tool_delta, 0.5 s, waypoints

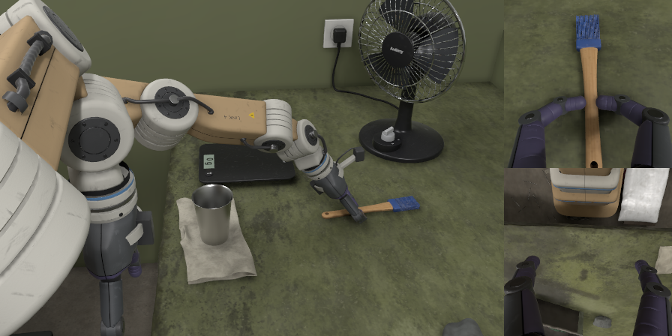R -139 443 394, 0 100 0, -7 0 100, 126, tips 0 -74 146, 0 74 147. L 217 677 877, 59 80 12, 20 0 -98, 11, tips 0 18 129, 0 -10 130. Camera 678, 0 54 84, 100 1 0

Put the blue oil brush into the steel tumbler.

R499501500 L511500484500500500489t500486493i500520487
